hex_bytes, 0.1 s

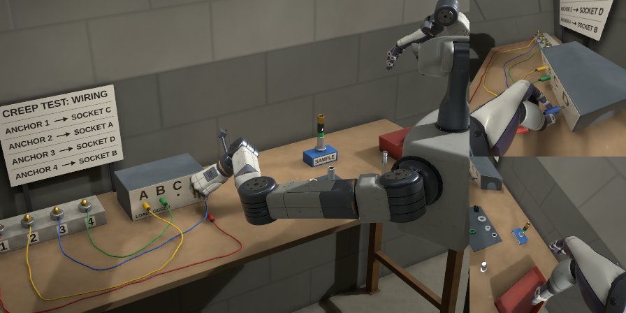R 527 663 1914, 0 100 0, -79 0 62, 96, tips 15 -12 123, 21 106 124, 4 106 125, -13 107 122, -28 104 102. L -152 965 1682, -23 86 45, 89 0 46, 4, tips 17 -32 125, 16 -57 126, 7 -45 63, -10 -43 56, -22 -42 51. Base. Camera 1022, -2 45 89, 100 4 0

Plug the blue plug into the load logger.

8008008008008008000008008008008008008008008008008008008008008008007FD7FB7FF800800800FFF8047C47E680F83A7DF800800800800800800800800800800800800
